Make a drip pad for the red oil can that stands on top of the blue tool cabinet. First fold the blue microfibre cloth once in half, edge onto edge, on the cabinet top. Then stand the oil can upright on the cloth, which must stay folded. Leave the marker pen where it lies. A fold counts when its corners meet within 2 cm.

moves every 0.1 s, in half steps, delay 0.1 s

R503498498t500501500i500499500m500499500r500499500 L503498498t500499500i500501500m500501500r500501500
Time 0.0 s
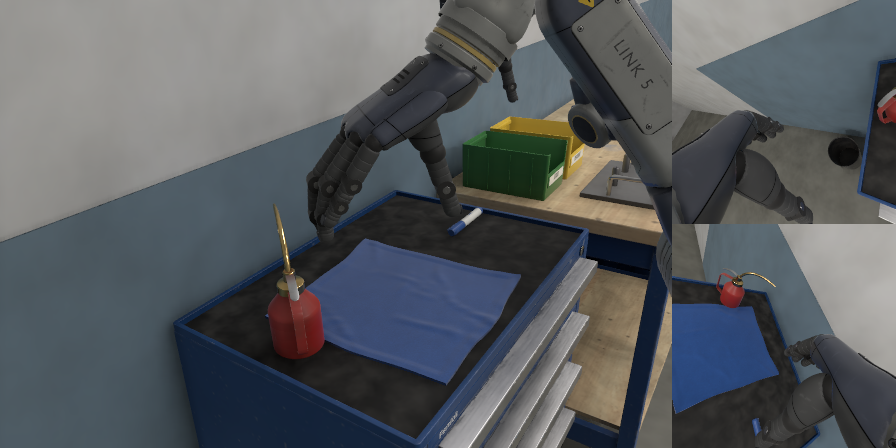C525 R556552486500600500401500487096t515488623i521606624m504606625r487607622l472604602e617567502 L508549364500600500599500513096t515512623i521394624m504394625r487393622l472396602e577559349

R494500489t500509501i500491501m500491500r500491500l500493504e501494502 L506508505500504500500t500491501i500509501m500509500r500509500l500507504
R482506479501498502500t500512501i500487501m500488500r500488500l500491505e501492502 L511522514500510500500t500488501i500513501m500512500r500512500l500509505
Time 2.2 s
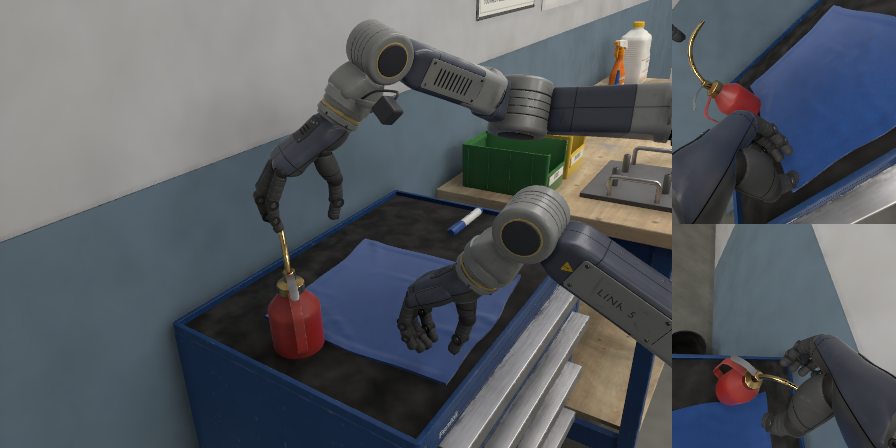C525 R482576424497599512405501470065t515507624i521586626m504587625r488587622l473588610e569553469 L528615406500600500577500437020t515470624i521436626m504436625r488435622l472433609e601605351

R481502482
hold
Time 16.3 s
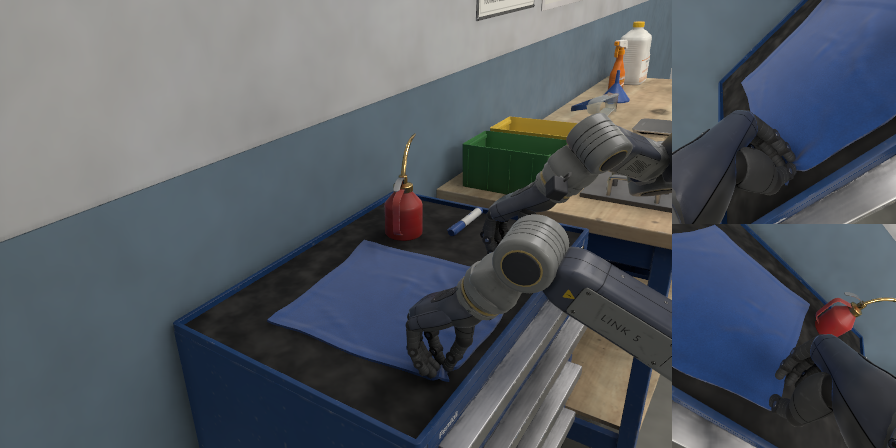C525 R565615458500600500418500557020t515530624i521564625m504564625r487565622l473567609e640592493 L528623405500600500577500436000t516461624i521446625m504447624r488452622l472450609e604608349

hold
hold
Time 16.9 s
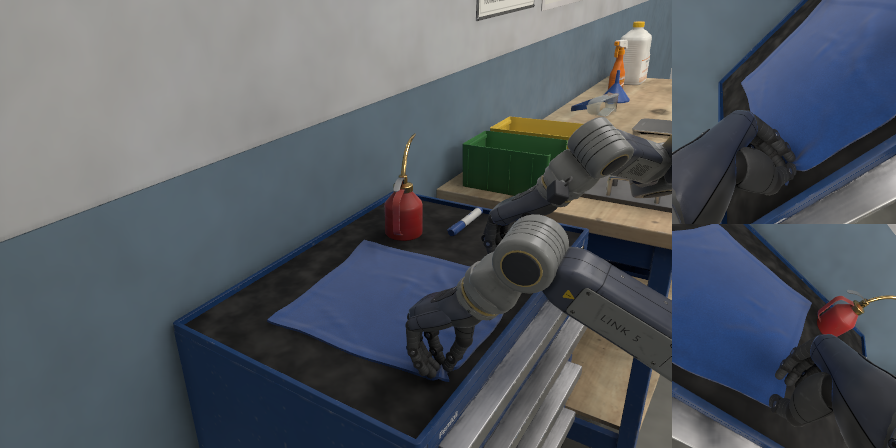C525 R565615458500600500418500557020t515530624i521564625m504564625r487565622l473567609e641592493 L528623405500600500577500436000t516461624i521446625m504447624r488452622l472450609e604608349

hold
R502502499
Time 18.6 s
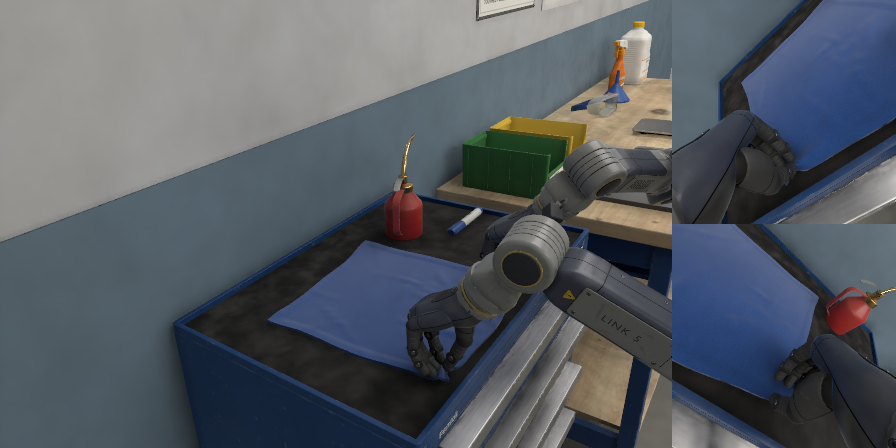C525 R564623459500600500418499557013t515532624i521560625m504560625r487560622l472562609e646594491 L528623405500600501577500436000t516461624i521446625m504447624r488452622l472450609e604608349

Rt500504500i500494500m500495500r500494499l500495500
Rt500505500i500494500m500495500r500494499l500494500
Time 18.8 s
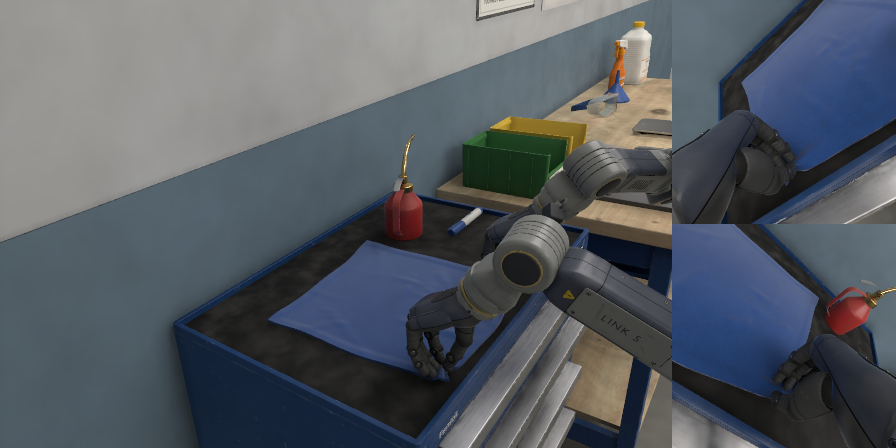C525 R564623459500600500418499557006t515535625i521556626m504556625r487555622l472558609e646594491 L528623405500600501577500436000t516461624i521446625m504447624r488452622l472450609e604608349

Rt500505500i500494500m500495501r500494500l500495500
Rt500506499i500493498m500495500r500495500l500494500
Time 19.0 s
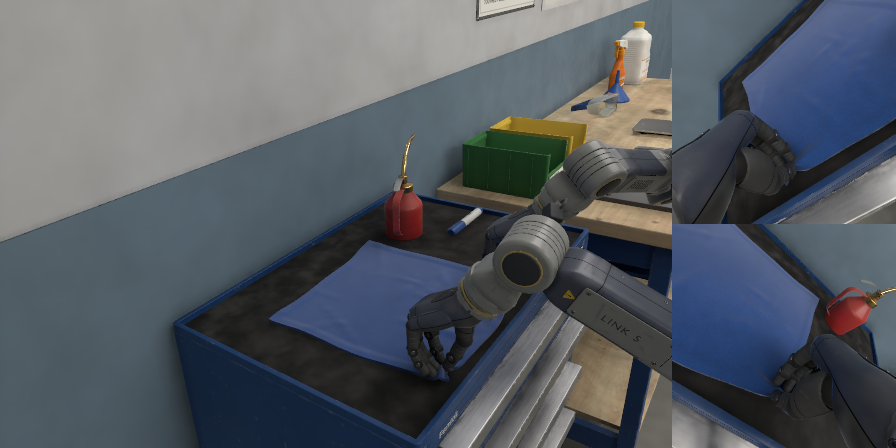C525 R564623459499600500418499557003t515537625i521554626m504554625r487552621l472556609e646594491 L528623405500600501577500436000t516461624i521446625m504447624r488452622l472450609e604608349

Rt500508499m500495500l501495500
Rt500506498m500499499
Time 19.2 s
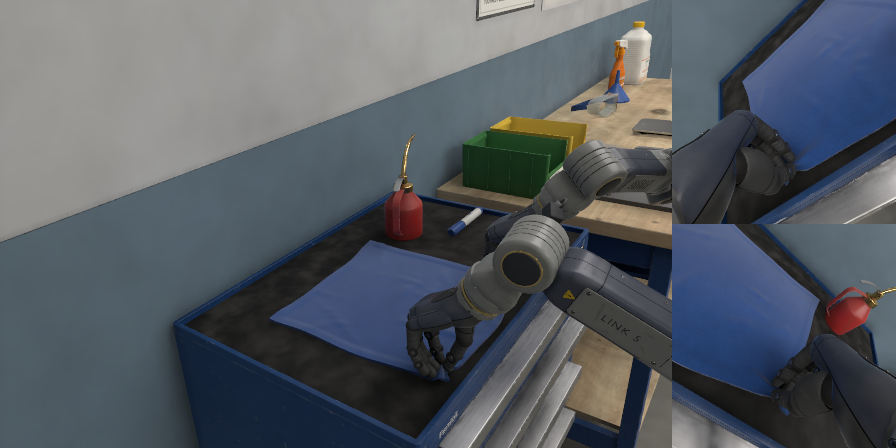C525 R564623459499600500418499557000t515537625i521551626m504551626r487549622l472553609e646594491 L528623405500600501577500436000t516461624i521446625m504447624r488452622l472450609e604608349

Rt501511497i499494498m500498499
Rt501516495i499491497m501497498
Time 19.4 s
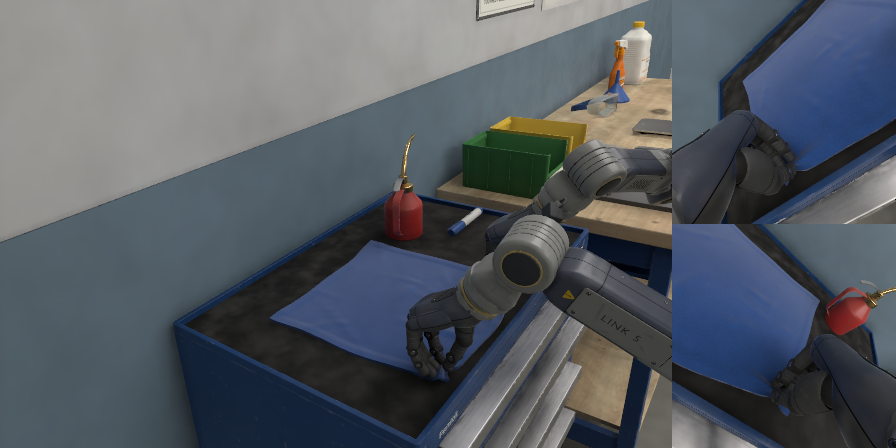C525 R564623459499600500418499557000t515537626i521550626m504550626r487547621l473550610e645594491 L528623405500600501577500436000t516461624i521446625m504447624r488452622l472450609e604608349

hold
hold
hold
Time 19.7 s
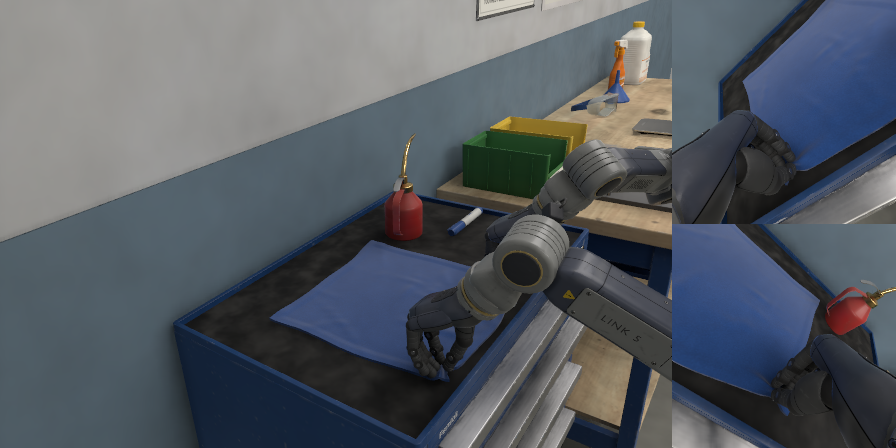C525 R564623459500600500418500557000t515538625i522551626m505551625r487547621l473549609e646594491 L528623405500600501577500436000t516461624i521446625m504447624r488452622l472450609e604608349

R502492499 L502490499
R502476499 L502474499
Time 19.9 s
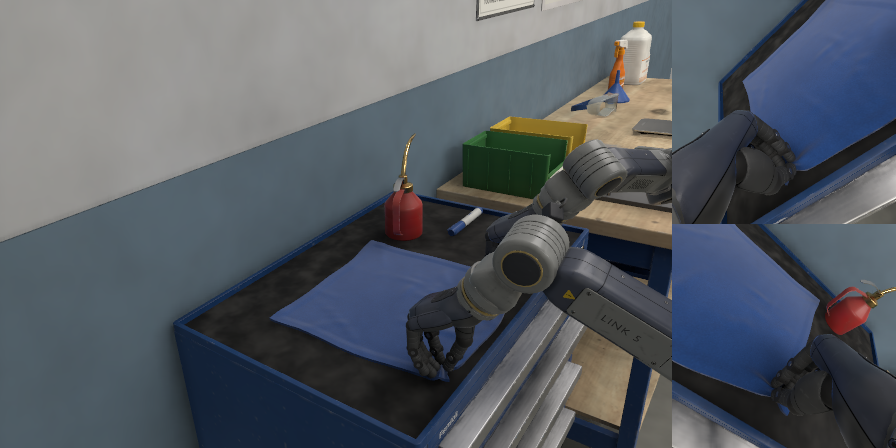C525 R564623459500600500418500557000t515538625i522551626m505551625r487547621l473549609e646594491 L528623405500600500577500436000t516461624i521446625m504447624r488452622l472450609e604608349

R502462499e478488511 L502460499
R503454498 L503454498
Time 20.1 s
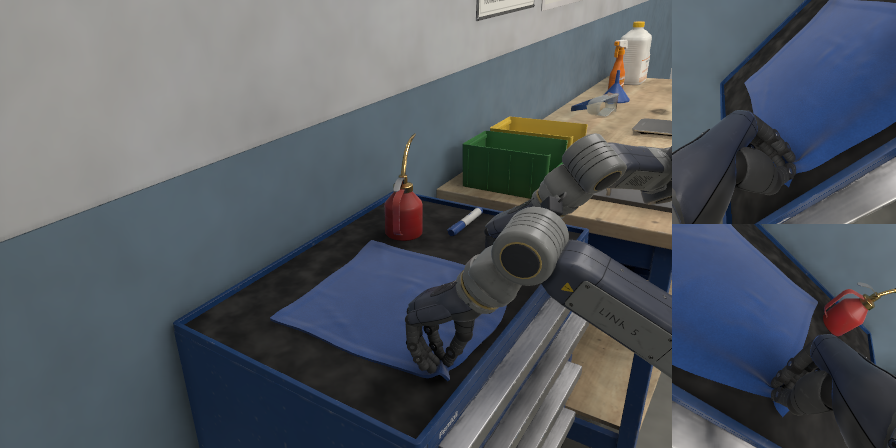C525 R564620459500600500418500557000t515538625i522551626m505551625r487547621l473549609e644594491 L528620405500600500577500436000t516461624i521446625m504447624r488452622l472450609e603607349

R505460496 L503460498
R503470498 L503472498
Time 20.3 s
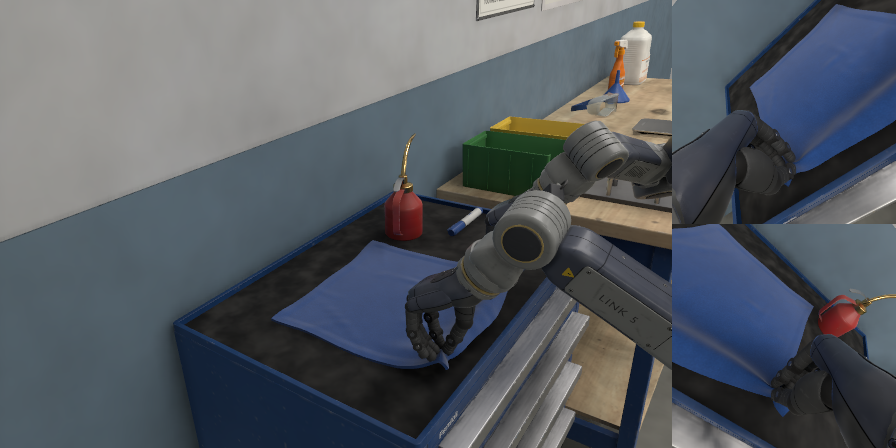C525 R564615459500600500418500557000t515538625i522551626m505551625r487547621l473549609e641592493 L528615405500600500577500436000t516461624i521446625m504447624r488452622l472450609e602606350

R502484499 L503484498
hold
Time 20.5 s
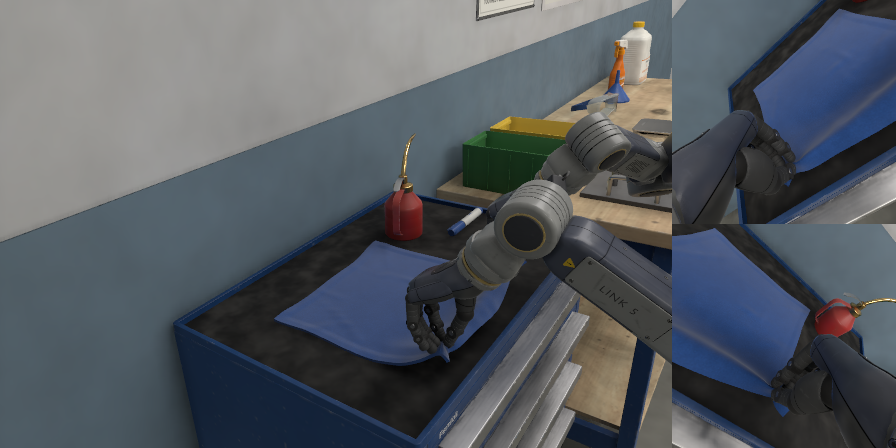C525 R564613459500600500418500557000t515538625i522551626m505551625r487547621l473549609e639591494 L528613405500600500577500436000t516461624i521446625m504447624r488452622l472450609e601604351

R503498498 L502498499
hold
R503496498 L503496498
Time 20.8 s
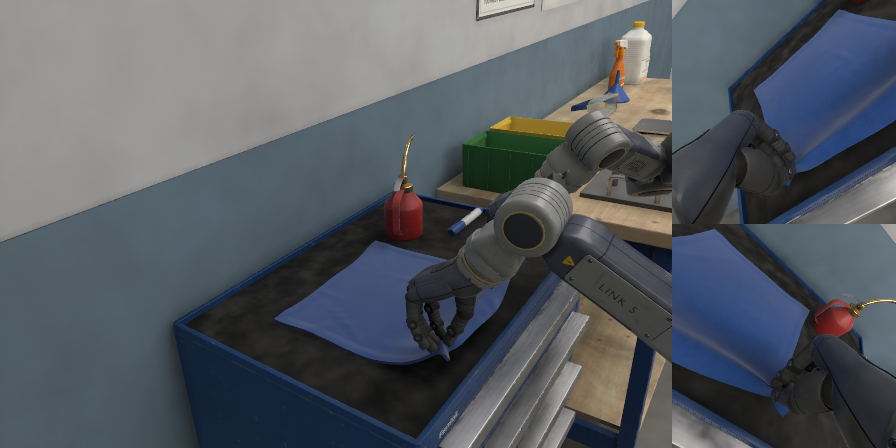C525 R564613459500600500418500557000t515538625i522551626m505551625r487547621l473549609e639591494 L528613405500600500577500436000t516461624i521446625m504447624r488452622l472450609e600604351

R503480498502500503500 L503480498501500502500
R505460496505500506500 L503460498
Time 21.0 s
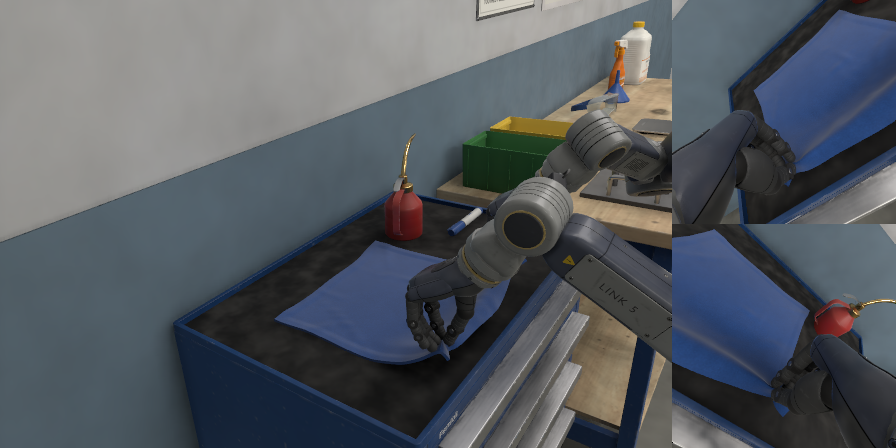C525 R564611459499600501418499557000t515538625i522551626m505551625r487547621l473549609e638591494 L528611405500600500577500436000t516461624i521446625m504447624r488452622l472450609e600604351

R505440496507500510500 L505438496502500503500
R505424496510500513500e458462521 L505422496504500505500
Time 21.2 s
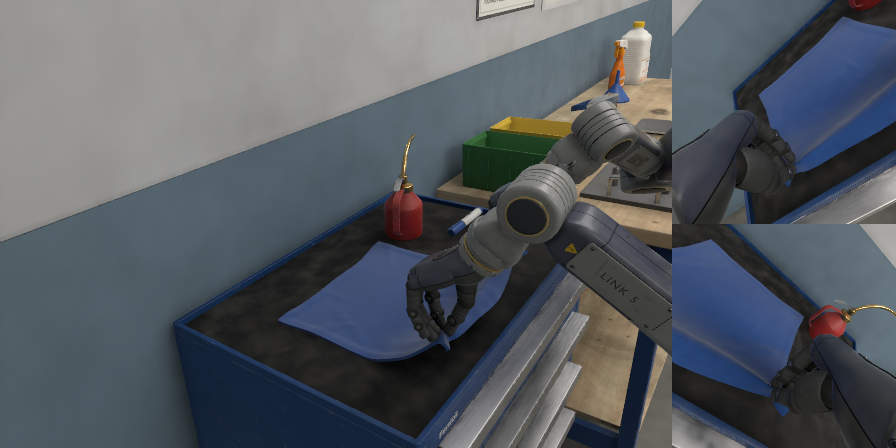C525 R565607459497600502418496557000t515538625i522551626m505551625r487547621l473549609e637590494 L529607405499600501577501436000t516461624i521446625m504447624r488452622l472450609e599603351

R502412499508500514500e455424534 L499412498504500505500
R497410502507500512500e463392540 L495410504502500503500
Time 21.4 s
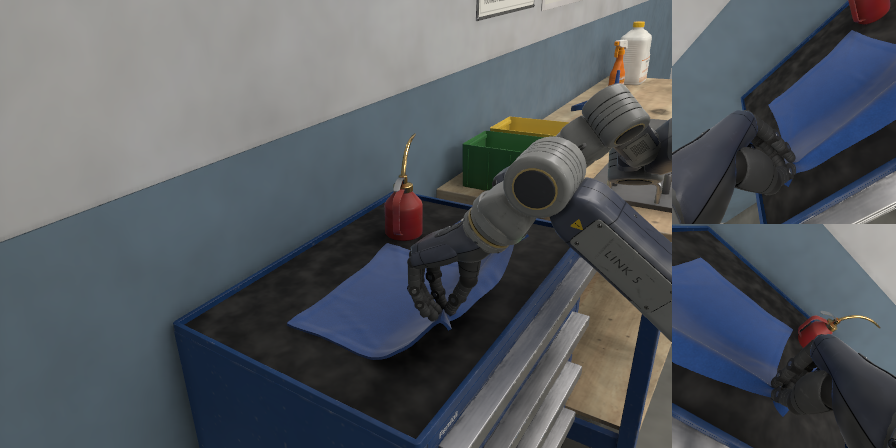C525 R564595459490599507418488556000t515538625i522551626m505551625r487547621l473549609e630582499 L528595405497600503577504436000t515461624i521446625m504447624r488452622l472450609e595597353

R492414503507500510500e476384538 L494414505502500503500
R492422503506500508500e489392526 L494420505
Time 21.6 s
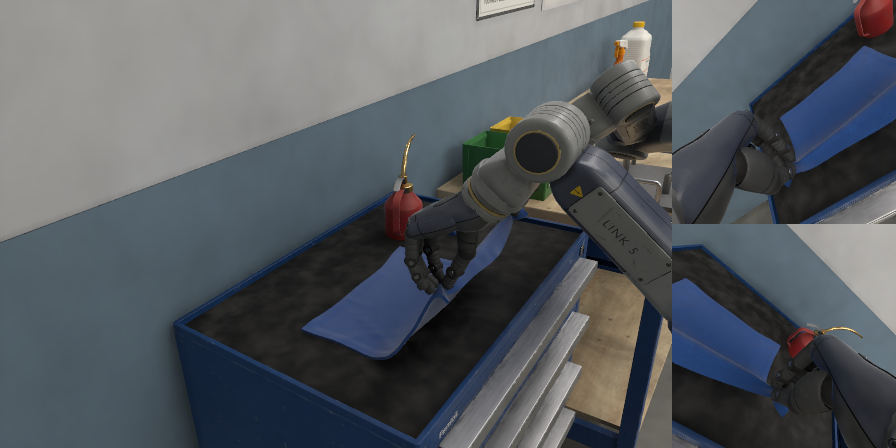C525 R564588459487599509419485556000t515538625i522551626m505551625r487547621l473549609e628575501 L527588406496600503577505436000t515460624i521446625m504447624r488452622l472450609e593595355

R497438502505500506500e500414513 L495438504501500502500
R498458501504500505500e509440508 L498458501
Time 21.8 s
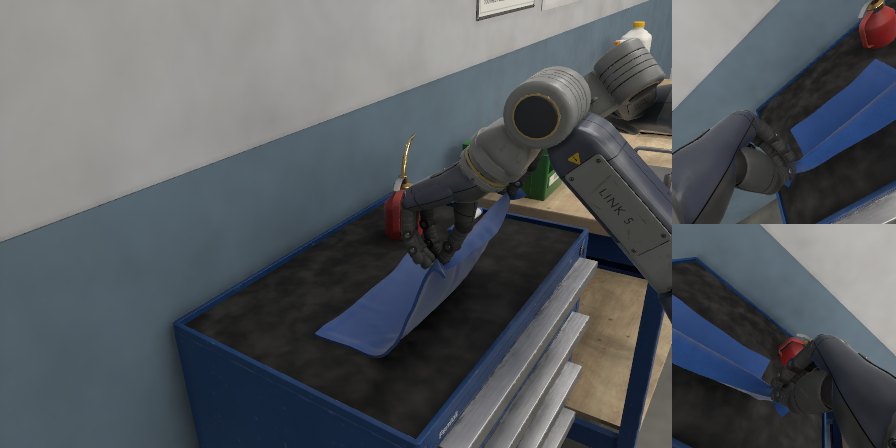C525 R562579460484598511419481556000t515538625i522551626m505551625r487547621l473549609e627559505 L526579406495600504577506436000t515460624i521446625m504447624r488452622l472450609e589587357

R500478500e510464503 L502478499501500502500
hold
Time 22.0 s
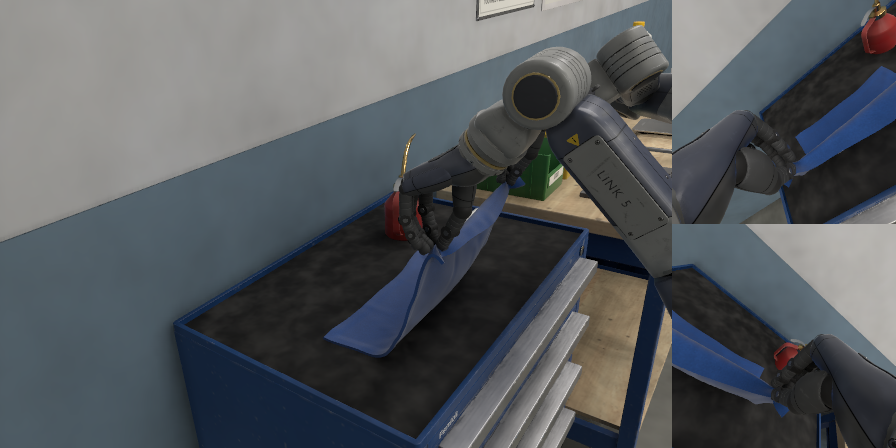C525 R562577460483598512419479556000t515538625i522551626m505551625r487547621l473549609e627556505 L526576407495600504577506436000t515460624i521446625m504447624r488452622l472450609e589585357

hold
hold
